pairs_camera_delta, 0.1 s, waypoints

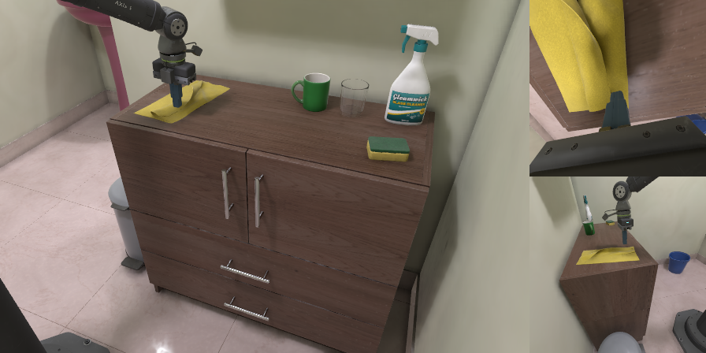R -256 -217 1118, -6 79 61, 93 26 -26, 0. Camera 1042, 0 -81 -59

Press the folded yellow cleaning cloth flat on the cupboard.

position x=-4 y=+11 z=+8 rotation rx=-0.2 ry=+0.1 rz=+0.2
